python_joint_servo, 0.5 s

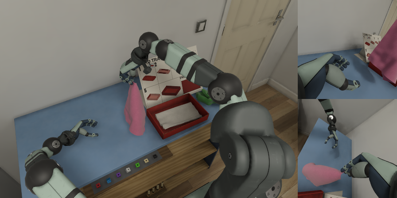R joints 143 -2 23 54 -4 -64 -36, 598 -38 381, 0 -16 -99, 57 81 -13, 0, tips 8 44 102, 17 39 104, 4 59 105, -11 46 102. L joints 111 23 -2 65 -65 -14 21, 613 155 159, -17 -85 -50, -98 22 -4, 52, tips 12 -7 104, 17 -72 105, 3 -72 105, -11 -72 102. Torso joints 767. Base. Camera 8 190 911, 63 -33 -71, -46 -89 0
right.servo_j([2.488, -0.029, 0.403, 0.937, -0.072, -1.121, -0.632])
right.gripper.move(0.000)
right.move_thumb(0.008, 0.044, 0.102)
right.move_index(0.017, 0.039, 0.104)
right.move_middle(0.004, 0.059, 0.105)
right.move_ring(-0.011, 0.046, 0.102)
left.servo_j([1.934, 0.406, -0.041, 1.140, -1.137, -0.246, 0.358])
left.gripper.move(0.052)
left.move_thumb(0.012, -0.007, 0.104)
left.move_index(0.017, -0.072, 0.105)
left.move_middle(0.003, -0.072, 0.105)
left.move_ring(-0.011, -0.072, 0.102)
torso.move(0.767)
base.move(0.000, 0.000, 0.000)

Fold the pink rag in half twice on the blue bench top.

right.servo_j([2.488, -0.029, 0.403, 0.936, -0.071, -1.121, -0.630])
right.move_thumb(0.013, 0.047, 0.101)
right.move_index(0.018, 0.036, 0.103)
left.gripper.move(0.053)
left.move_index(0.018, -0.071, 0.105)
left.move_ring(-0.011, -0.071, 0.102)
